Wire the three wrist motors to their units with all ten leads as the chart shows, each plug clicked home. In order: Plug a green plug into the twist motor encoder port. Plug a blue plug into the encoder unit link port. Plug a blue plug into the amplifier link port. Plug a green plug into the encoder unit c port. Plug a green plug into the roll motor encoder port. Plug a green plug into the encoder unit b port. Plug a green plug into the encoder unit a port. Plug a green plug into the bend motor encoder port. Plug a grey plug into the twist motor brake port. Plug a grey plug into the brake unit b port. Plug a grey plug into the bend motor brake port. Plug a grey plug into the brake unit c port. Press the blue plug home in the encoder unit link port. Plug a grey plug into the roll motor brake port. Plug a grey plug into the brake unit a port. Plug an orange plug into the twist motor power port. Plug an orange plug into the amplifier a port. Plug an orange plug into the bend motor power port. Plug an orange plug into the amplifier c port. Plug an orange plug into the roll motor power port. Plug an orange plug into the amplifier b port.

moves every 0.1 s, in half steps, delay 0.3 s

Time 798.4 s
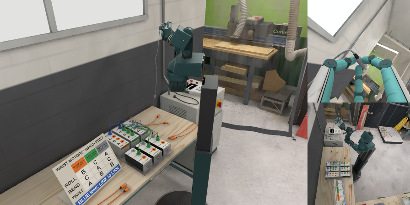C529 R523587707496459591599484497016t500483651i515509651m487508650e543673667

Rt501505498i491489494m504503499 B486500500
Rt501505498i491489494m504503499
Ri491489494m504503499
Ri491489494m504503499
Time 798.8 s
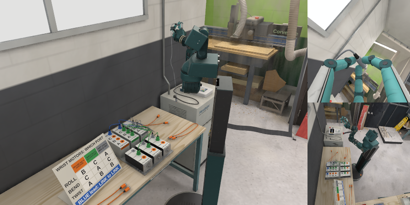C529 R542587703496459591599484497016t500484651i515509651m487508651e561673663

Ri492489494m504503499
Ri492489494m504503499
Ri491489494m504503499
Ri492489494m504503499
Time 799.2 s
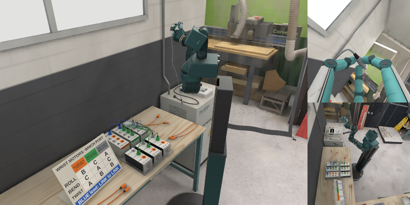C529 R539588703496459591599483497016t500483651i515509651m487508651e562673663

Ri492489494m504503499
Ri492489494m504503499
Ri492489494m504503499
Ri492489494m504503499
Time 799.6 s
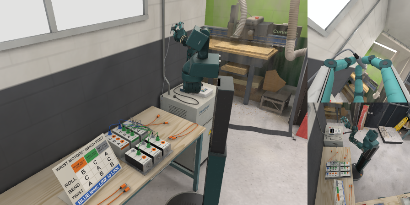C529 R542587703496459591599484497016t500483651i515509651m487508651e562673663

Ri492489494m504503499
Ri492489494m504503499
Rt501506498i492489495m504503500
Rt501506498i492489495m504503500
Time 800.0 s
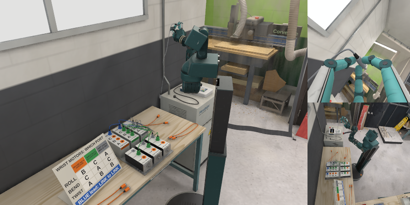C529 R540588703496459591599484497016t500483651i515509651m487508650e562673663

Ri492489494m504503499
Ri491489494m504503499
Ri491489494m504503499
Rt501505497i492489494m504503499
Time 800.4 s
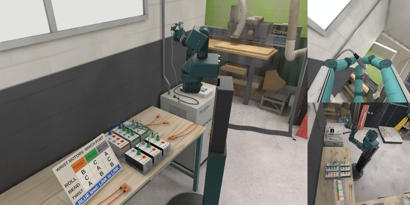C529 R541588703496459591599484497016t500484651i515509651m487508651e562673663

Rt501505497i492489494m504503499
Rt501505497i492489494m504503499
Rt501505498i492489494m504503499
Rt501505498i492489494m504503499
